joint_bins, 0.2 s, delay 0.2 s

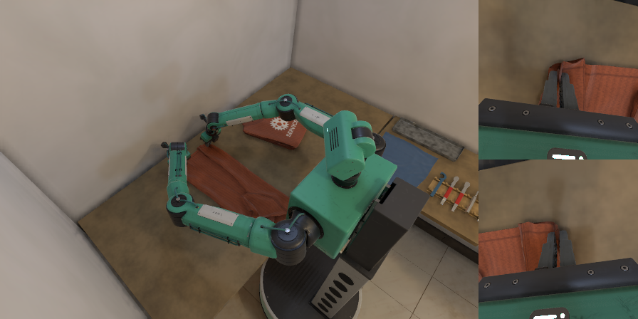R joints 86 7 -110 48 -88 57 43, 816 -45 24, 29 8 -95, 4 -100 -7, 6. L joints 80 22 -94 59 78 -62 -141, 809 162 25, 29 -7 -95, -3 -100 7, 5. Torso joints 607. Base. Camera -82 602 1242, 44 -44 -78, -73 -68 -3

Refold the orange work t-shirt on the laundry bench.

134 135 126 146 121 123 140 16 130 136 129 143 123 130 135 0 128 128 128 128
